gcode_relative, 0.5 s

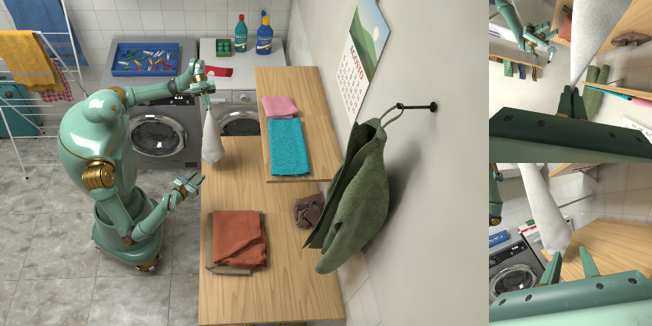R 501 -175 1053, 56 80 -21, 82 -58 0, 34. L 554 51 1267, 24 -90 -37, 97 25 0, 3. Base. Camera 609 -1165 2450, 6 60 -80, 100 -6 3

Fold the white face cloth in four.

T2 G91 G1 X0.0 Y0.0 Z0.0 A0.0 B0.0 C0.0 S0.5
